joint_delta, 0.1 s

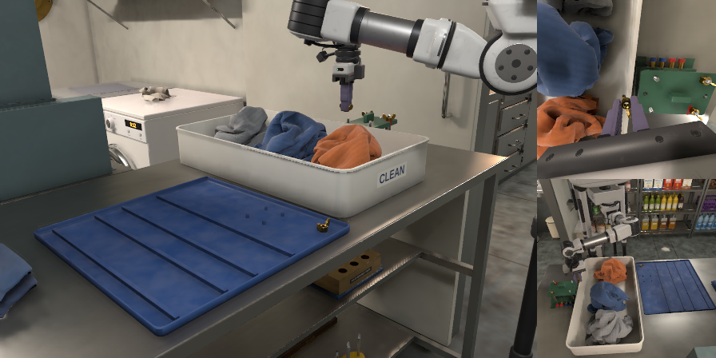R joints -6 103 93 98 77 86 -87, 618 -361 161, 0 0 -100, -7 -100 0, 16. Torso joints 661. Base. Camera 288 906 403, 39 -86 -33, -91 -40 -3

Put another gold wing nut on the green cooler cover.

R582488532412511488408491 B500500500
